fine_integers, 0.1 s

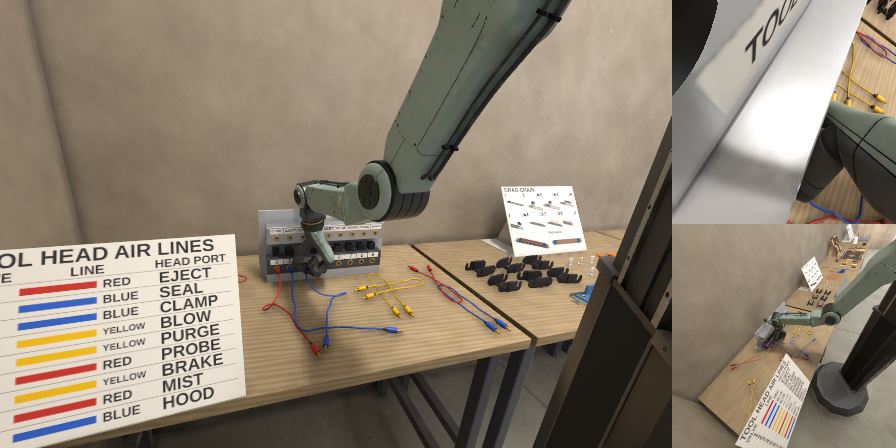R 541 -318 41, 44 26 -86, -67 -55 -50, 0, tips 22 43 128, 25 68 130, 8 53 77, -13 51 68. Base. Camera 103 386 491, 41 -85 -32, -89 -45 6
54066,-31841,4135,-24048,11642,-4007,0,2219,4253,12809,2501,6757,13013,847,5327,7696,-1347,5119,6846,0,0,0

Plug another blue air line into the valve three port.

54552,-32216,4230,-24115,11473,-4040,37,2555,6087,11848,2866,4942,11871,846,5345,7661,-1347,5113,6787,9,0,0
